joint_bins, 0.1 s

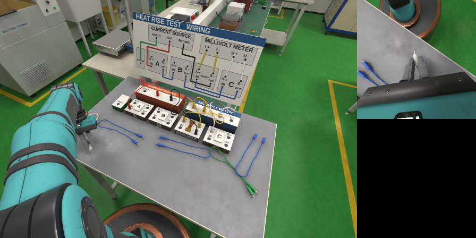R joints -40 -7 120 3 91 6, 364 272 855, -35 -23 -91, -56 83 0, 12. Camera 67 -167 1484, 64 13 -76, 21 -98 2

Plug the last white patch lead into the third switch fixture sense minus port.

134 119 131 126 131 125 1
